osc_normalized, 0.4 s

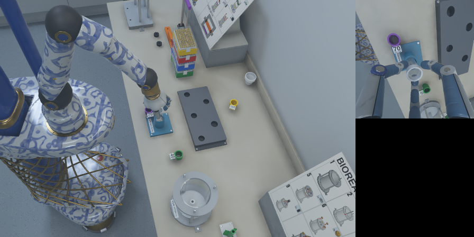R 417 73 911, 18 12 -98, 91 -39 12, 32, tips 0 -25 146, 20 12 146, -20 12 147. Base. Camera 461 -628 2013, 2 52 -85, 100 6 6

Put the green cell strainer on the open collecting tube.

[0.000, 0.000, 0.000, 0.000, 0.000, 0.000, 0.28, 0.000, -0.042, 0.000, 0.039, 0.021, 0.000, -0.036, 0.022, 0.000, 0.000, 0.000, 0.000]
